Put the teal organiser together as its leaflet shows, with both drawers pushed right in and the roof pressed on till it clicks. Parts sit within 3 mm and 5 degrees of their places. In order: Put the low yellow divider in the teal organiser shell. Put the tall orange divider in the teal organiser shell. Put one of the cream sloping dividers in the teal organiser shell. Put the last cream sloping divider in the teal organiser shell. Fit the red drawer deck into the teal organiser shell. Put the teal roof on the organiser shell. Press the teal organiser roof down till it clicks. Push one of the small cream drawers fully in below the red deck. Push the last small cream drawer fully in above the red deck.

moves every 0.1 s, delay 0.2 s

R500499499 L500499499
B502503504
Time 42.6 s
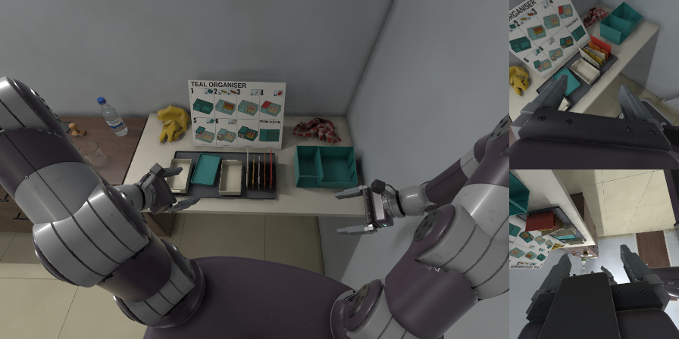C556 R556660323427567512492509401094e587555300 L448653343552563558554528421094e425549300 E510556

B509512514
B517525527
B524537540
R493500505 B529545550
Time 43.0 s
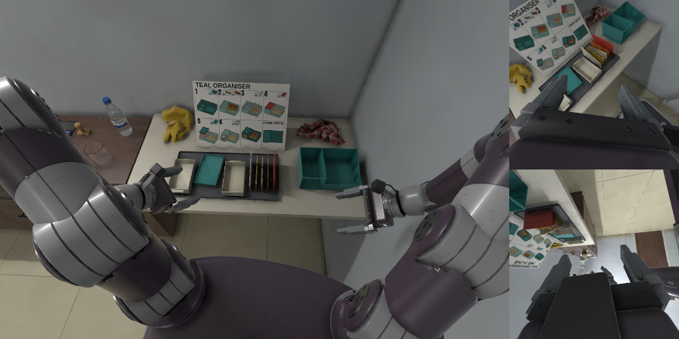C555 R555660324427567513492510401094e584554302 L447652344552563558554529421094e422549303 E510556

B532550555
B533552557
B532550555
B528543549
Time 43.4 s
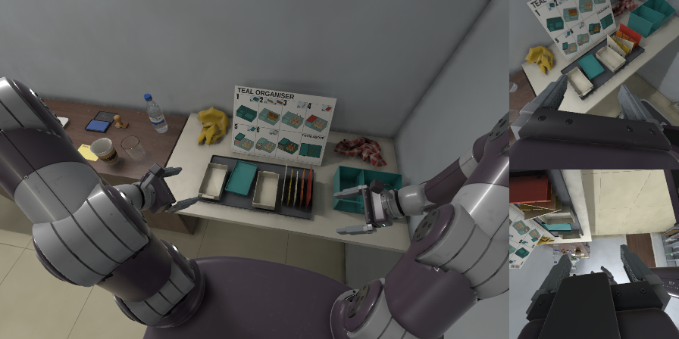C556 R556660322427567512492509401094e587554299 L448653343552563558554528421094e425549299 E510556

B522534539
B515523526
B507511512
hold
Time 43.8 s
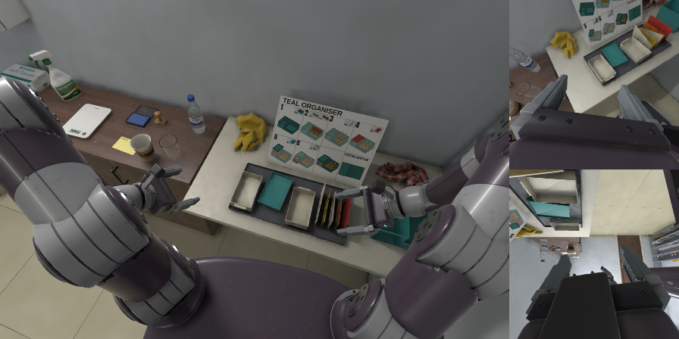C556 R557660321427568512492509401094e589554298 L449653342552563558554527421094e427549298 E510556

hold
hold
hold
hold
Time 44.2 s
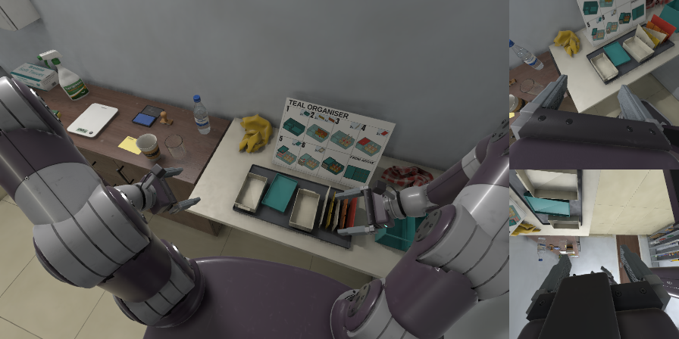C555 R555660323427567513492510401094e586554301 L447653343552563558554528421094e424549301 E510556

hold
hold
hold
E499500
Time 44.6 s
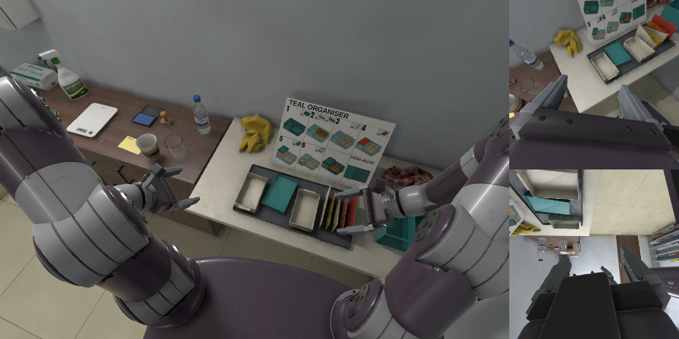C556 R556660322427567512492509401094e587555300 L448653343552563558554528421094e425549300 E510556

E484501
E455504
E420507
E392509
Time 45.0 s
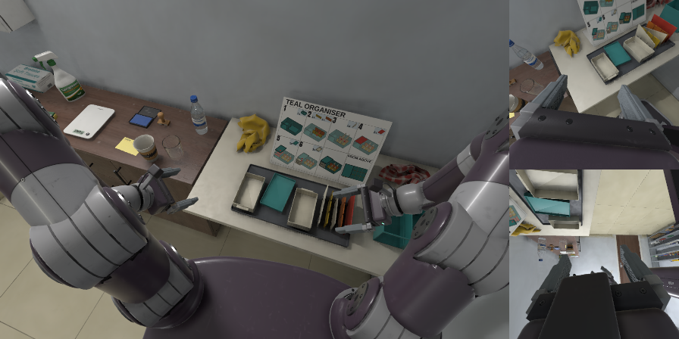C556 R550660326426567508498509400094e583554305 L441653340549563561559528424094e421549296 E507556

E381509
E388509
E414507
hold
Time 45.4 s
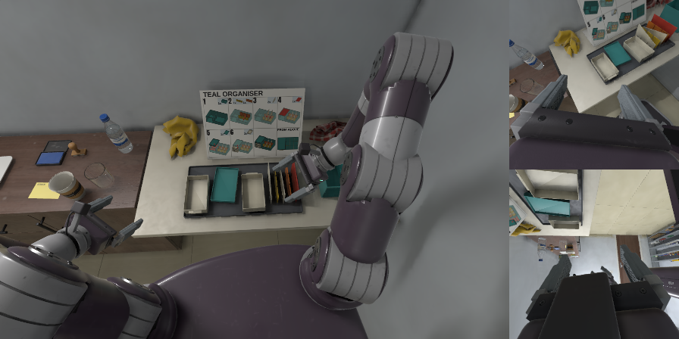C558 R503660340431567474542509410094e541554336 L399652304516563576586528458094e400549256 E480558

hold
hold
hold
hold
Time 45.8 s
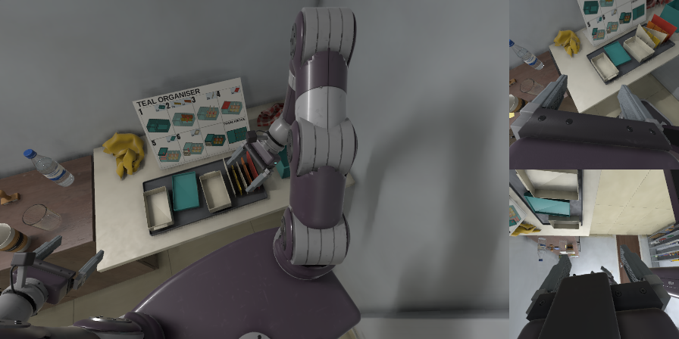C559 R484659340436567463557509419094e523554342 L388652287503563578592528474094e398548239 E470559

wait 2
R500502501503498500500
R500505503507496499500
R499508505511494498500
R498509507514492497497
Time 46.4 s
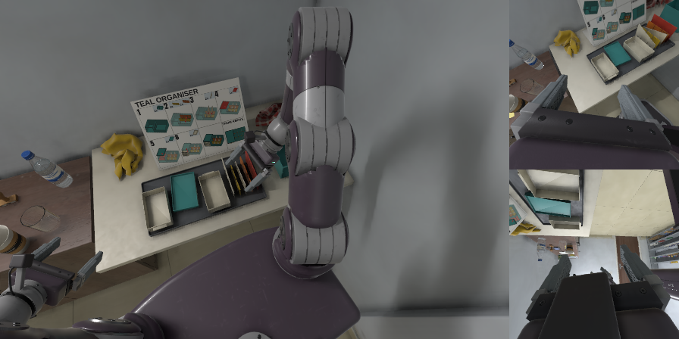C559 R484660341438569464560513421094e521554342 L388652286503563578592528474094e398548239 E470559

R498511508516491497507
R499512509517490497506
R499513509516490497500
R499513509516490496490
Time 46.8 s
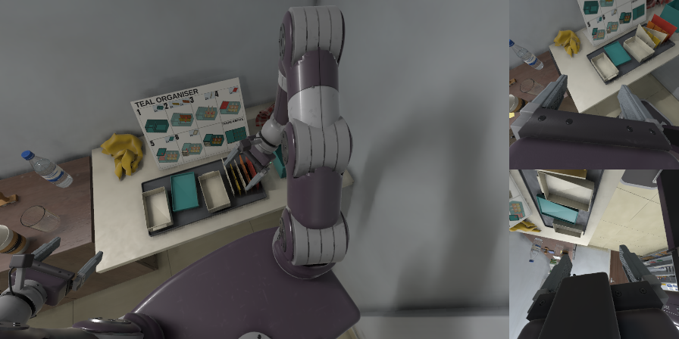C559 R483665344444578472570527434090e518553342 L388652286503563578592528474094e398548239 E470559

R499514509516490495500
R498514509516489495490
R498515509515489495500
R499515509515489495487
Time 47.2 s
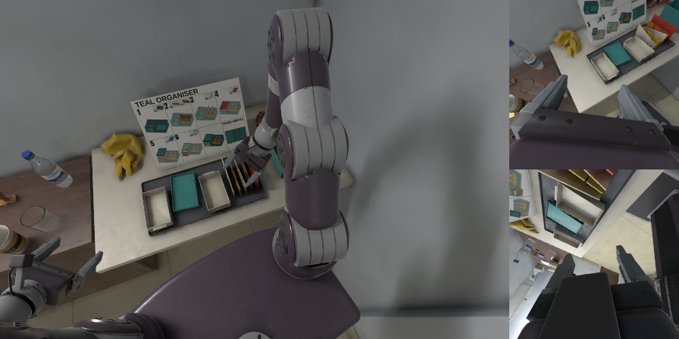C559 R482672348453587483581535453070e513554341 L388652286503563578592528474094e398548239 E470559

R499515509515488494500
R499514509514488493486
R499514509514488493500
R499515510514488493487
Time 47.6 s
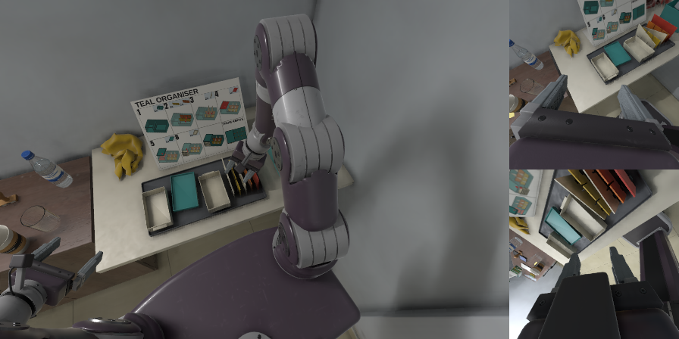C559 R481679353462592495590536476043e507557341 L388652286503563578592528474094e398548239 E470559

R499516509513488493500
R499516509513488492492
R499515510513487491500
R499516510512487491492
